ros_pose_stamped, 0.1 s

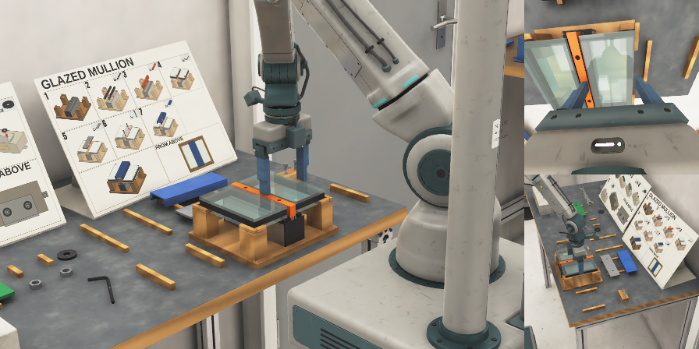R 501 -95 948, 0 0 -100, 3 -100 0, 88. Base. Camera -608 947 1558, 70 -62 -36, -67 -74 -3
pose: {position: {x: 0.5014, y: -0.0952, z: 0.9475}, orientation: {x: -1.000, y: -0.013, z: 0.001, w: 0.001}}
gripper: {position: 0.0876}
base: {forward: 0.0000, left: 0.0000, turn_left: 0.000}

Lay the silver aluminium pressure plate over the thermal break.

pose: {position: {x: 0.5015, y: -0.0951, z: 0.9554}, orientation: {x: -1.000, y: -0.009, z: 0.001, w: 0.001}}
